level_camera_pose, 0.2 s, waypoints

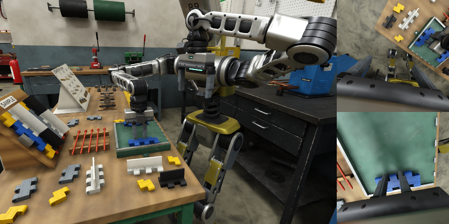R -112 361 694, 0 100 1, 95 -1 31, 29. L 87 139 599, 0 100 0, -63 0 77, 110. Base. Camera 412, 1 34 94, 100 -2 0
R472590423500600501595499531029 L522535400500600500437500577110 B500500500

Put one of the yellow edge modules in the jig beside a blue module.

R472587423501600501595499531029 L521537400500600500445500583110
